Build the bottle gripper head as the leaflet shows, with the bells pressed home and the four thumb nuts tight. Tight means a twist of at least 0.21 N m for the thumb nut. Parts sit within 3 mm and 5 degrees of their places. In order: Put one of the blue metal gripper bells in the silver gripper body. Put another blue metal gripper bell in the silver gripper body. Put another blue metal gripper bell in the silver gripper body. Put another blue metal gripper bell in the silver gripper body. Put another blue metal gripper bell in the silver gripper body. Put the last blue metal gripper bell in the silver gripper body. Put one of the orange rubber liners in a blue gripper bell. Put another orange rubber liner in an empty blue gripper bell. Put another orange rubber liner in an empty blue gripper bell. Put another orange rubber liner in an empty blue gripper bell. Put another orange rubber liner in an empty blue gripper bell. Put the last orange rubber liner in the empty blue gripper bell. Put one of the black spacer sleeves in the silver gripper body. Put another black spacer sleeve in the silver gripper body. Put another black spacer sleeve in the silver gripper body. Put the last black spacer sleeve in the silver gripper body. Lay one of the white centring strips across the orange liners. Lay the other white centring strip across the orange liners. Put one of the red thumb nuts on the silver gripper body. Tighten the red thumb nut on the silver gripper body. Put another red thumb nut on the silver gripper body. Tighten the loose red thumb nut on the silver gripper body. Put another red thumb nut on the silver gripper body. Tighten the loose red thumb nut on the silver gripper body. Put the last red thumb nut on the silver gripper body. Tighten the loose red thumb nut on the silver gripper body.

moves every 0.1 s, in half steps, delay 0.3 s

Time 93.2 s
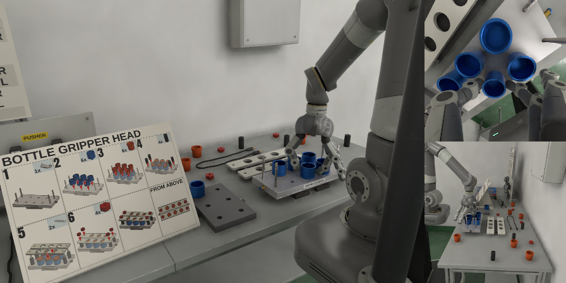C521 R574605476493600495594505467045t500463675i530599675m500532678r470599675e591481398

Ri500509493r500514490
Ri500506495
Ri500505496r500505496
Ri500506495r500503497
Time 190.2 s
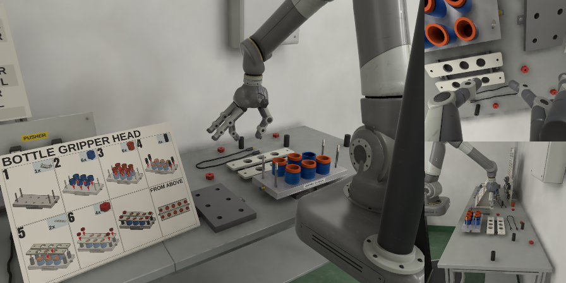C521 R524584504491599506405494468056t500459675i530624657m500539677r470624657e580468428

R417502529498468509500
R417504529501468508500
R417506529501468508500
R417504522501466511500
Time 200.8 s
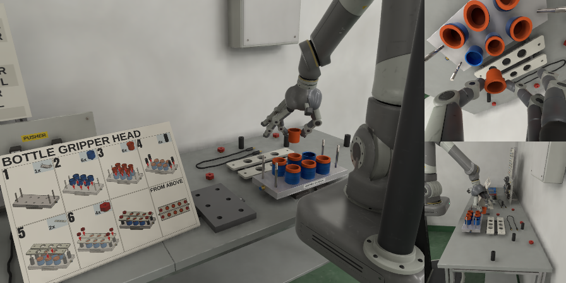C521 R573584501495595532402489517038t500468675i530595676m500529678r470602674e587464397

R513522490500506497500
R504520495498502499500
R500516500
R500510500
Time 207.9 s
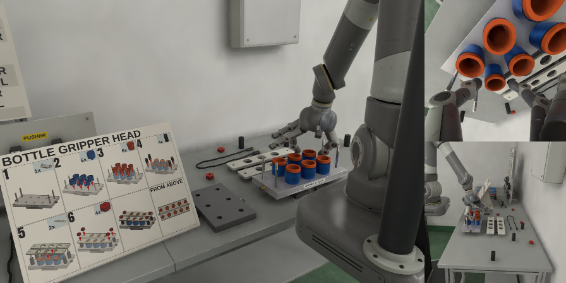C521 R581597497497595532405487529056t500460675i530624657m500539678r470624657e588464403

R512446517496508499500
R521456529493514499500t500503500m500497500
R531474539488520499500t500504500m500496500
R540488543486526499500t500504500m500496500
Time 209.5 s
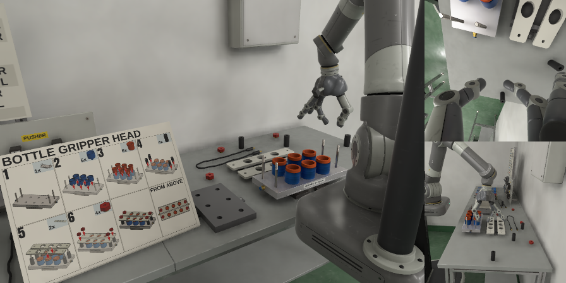C521 R616585534517599502448507585036t500468676i530623659m500527677r470622659e596473442

R569526571507528501500
R568526566507528501500
R563528559507526501500
R552530553507522501500
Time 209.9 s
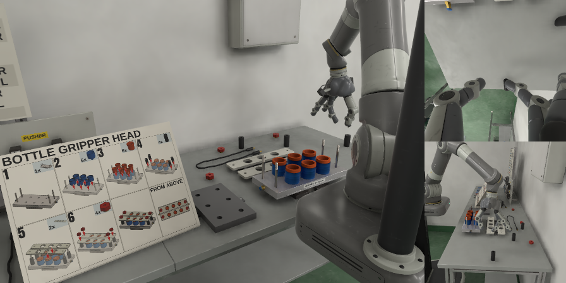C521 R629590548517599501467505594041t500467676i530624657m500531678r470624657e602483457

R538532542506516499500
R525534530504510498500
R514536518504504498500e515522517
R505532509
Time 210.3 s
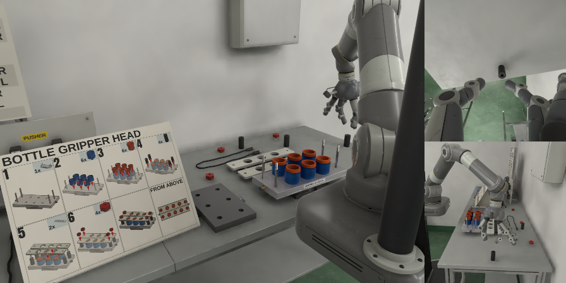C521 R641596559517599501484502599041t500466676i530624657m500531678r470624657e607494469

R503522502
R502512501
R500506500
R500502500
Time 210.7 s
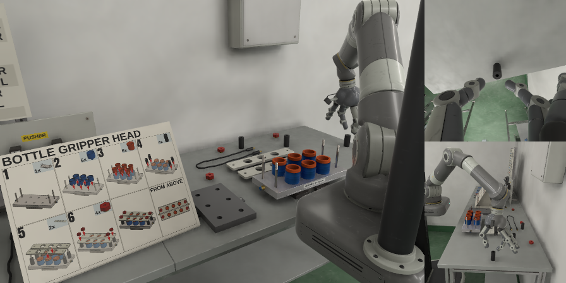C521 R643603562517598502486501599041t500466676i530624657m500531678r470624657e609498472

hold
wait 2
R499508502
R499518502
R498526503
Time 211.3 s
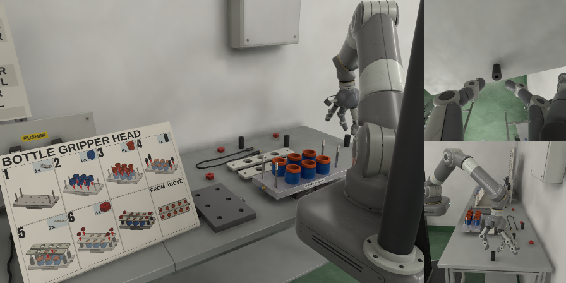C521 R643604562517598502485500599041t500466676i530624657m500531678r470624657e609498472

R498528503
R498524503
R497520500
R500514500
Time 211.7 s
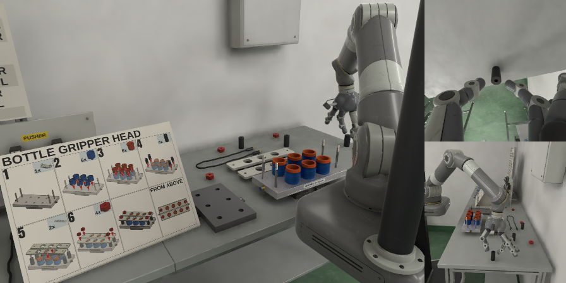C521 R643609563517598502485500599041t500466676i530624657m500531678r470624657e609500474

R500508500
hold
R500500500
hold
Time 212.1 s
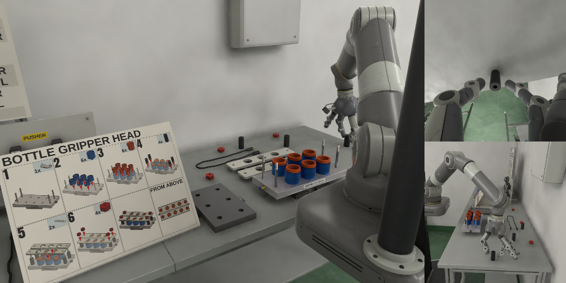C521 R642612563517598502485500599041t500466676i530624657m500531678r470624657e609502475

hold
Rt500506500m500496500
hold
Rm500496500
Rt500506500m500496500
Rt500506500m500496500
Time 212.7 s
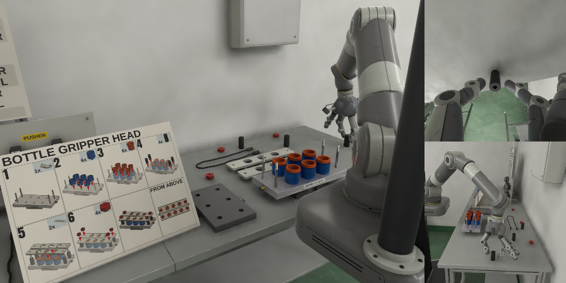C521 R642613563517598502485500599035t500470676i530624657m500529678r470624657e609502475

Rt500506500m500496500
Rt500506500m500496500
Rt500505500m500496500
Rt500501500m500499500
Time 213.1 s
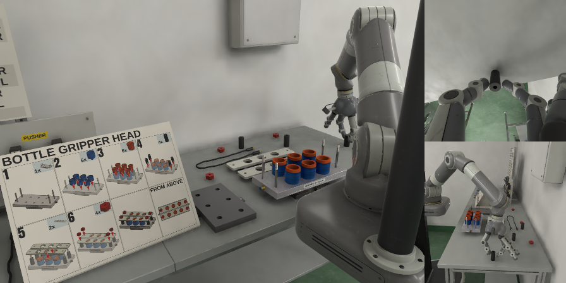C521 R642613563517598502485500599024t500476676i530624657m500524678r470624657e609502475

Rt500503498i500499501m500495498r500499501
Rt500507497i500493506m500489496r500493506
Rt500510496m500485495
Ri500492506r500492506
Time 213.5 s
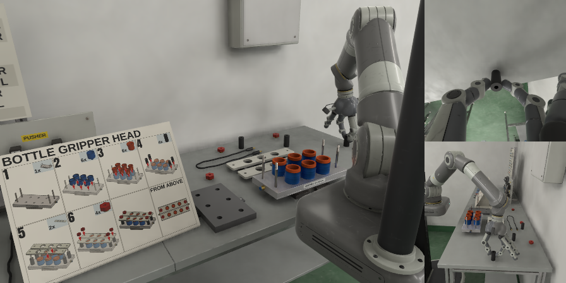C521 R642612563517598502485500599021t500479676i530624657m500523678r470624657e609502475

Ri500492506r500492506
Ri500492506r500492506
Ri500492505r500492505
Ri500492505r500492505
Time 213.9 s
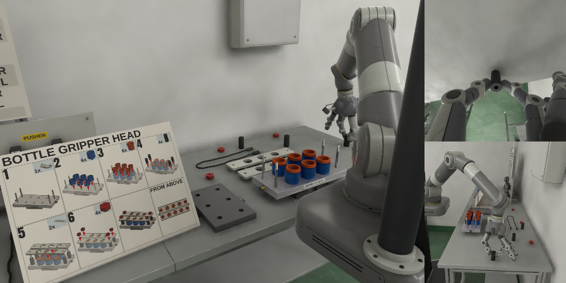C521 R642613563517598502485500599018t500480675i530615664m500521677r470615665e609502475

R500498500i500492505r500492505
R500492500i500492505r500492505
R500484500i500492504r500493504
R498476499
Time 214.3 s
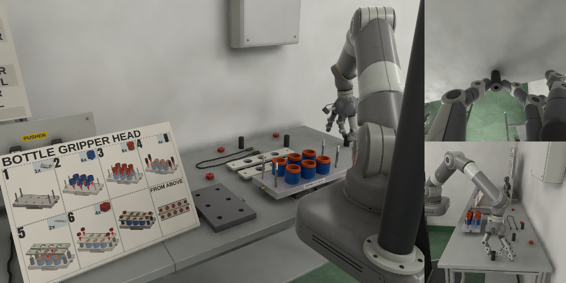C521 R642612563517598502485500599018t500480675i530605671m500521677r470605671e609502475

R496466492i500496502
R491458483i500496501r500498501
R483450469
R476446459
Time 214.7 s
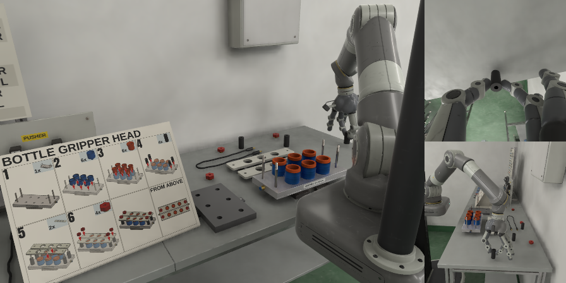C521 R642607563517598503485500599018t500480675i530597675m500521677r470599675e608499473

R471444450499502502500
R466448443499504502500
R462452438499508502500
R460456431499514502500
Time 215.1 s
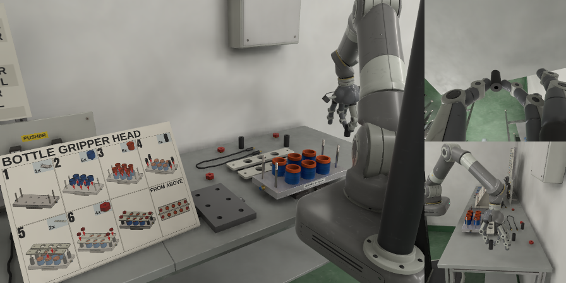C521 R637596554517598503486500599018t500480675i530594676m500521677r470598676e605489463

R458462424500518500500
R456468420500520500500
R454472419499522502500
R455472417499522502500
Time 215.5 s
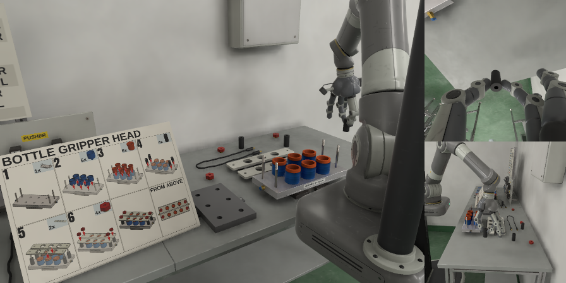C521 R629586539517599502495498600018t500480675i530594676m500521677r470597676e599477449

R457470418499522502500
R456468420499524502500
R455470424499522502500
R457474428497520500500
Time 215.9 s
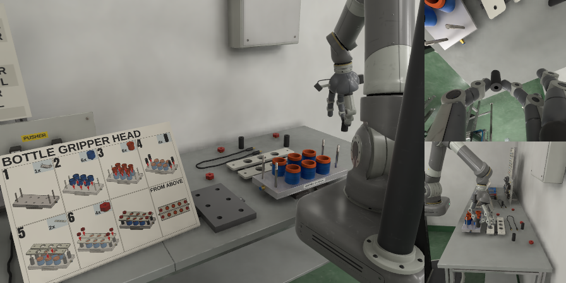C521 R619580521517599501511497599018t500480675i530594676m500521677r470597676e594469432

R460480431498518499500
R460488434500516500500
R462496438499514502500
R467502444497510500500
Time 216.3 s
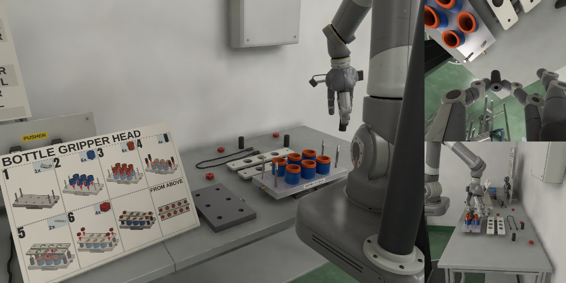C521 R610574505517599499526496596018t500480675i530594676m500521677r470597676e590465416

R476508456497506500500
R483512467499504502500
R489516479
R493516489
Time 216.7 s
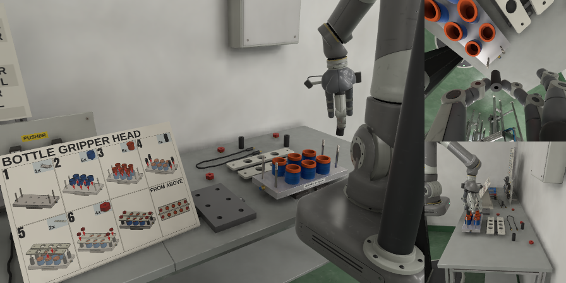C521 R603574492517599498534496594018t500480675i530594676m500521677r470597676e589464405

R497516498497502500500
R500514500
R500510500500500500500
R501506498
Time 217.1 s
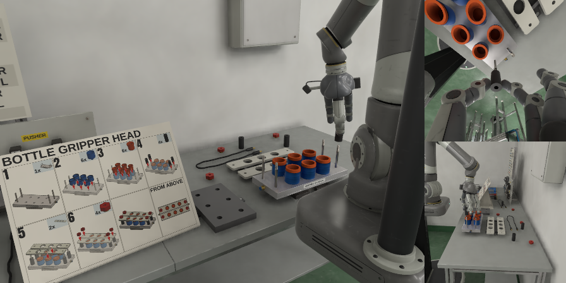C521 R601578489516599497535497593018t500480675i530594676m500521677r470597676e589464404

hold
hold
hold
R500502500
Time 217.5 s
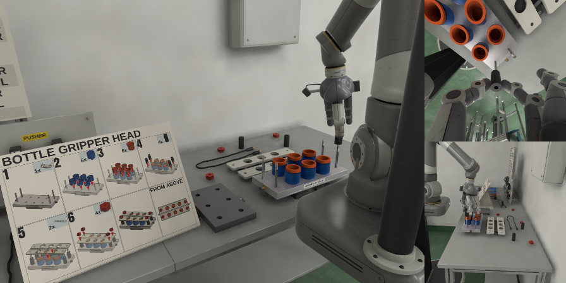C521 R601579489516599497535497593018t500480675i530594676m500521677r470597676e589464405

R502504501
R502506501
R500504500502500501500
hold
R501500498
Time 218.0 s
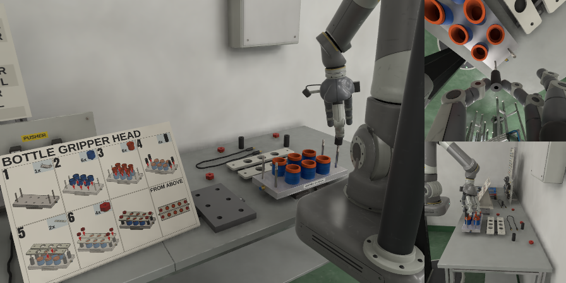C521 R602580489516599497535497593018t500480675i530594676m500521677r470597676e589464405

hold
hold
R500502500
R500504500
R500506500
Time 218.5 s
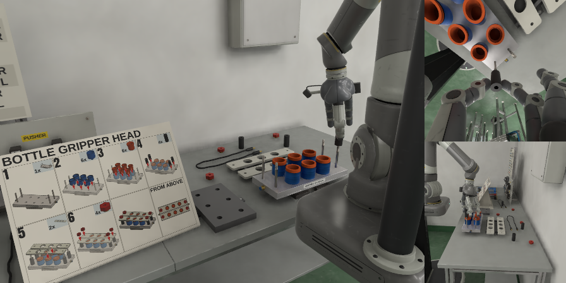C521 R602581489515599497535497593018t500480675i530594676m500521677r470597676e589464405

R501506498
R501506498
R503506500
R502504501
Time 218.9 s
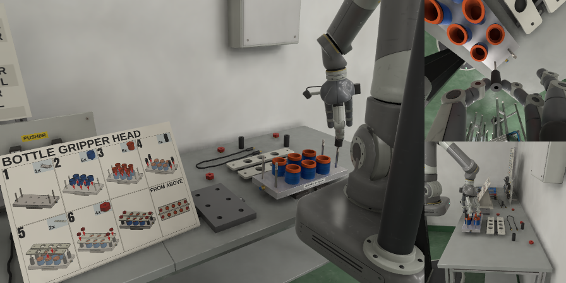C521 R602582489515599497535497593018t500480675i530594676m500521677r470597676e589464405

R500504500
hold
hold
hold
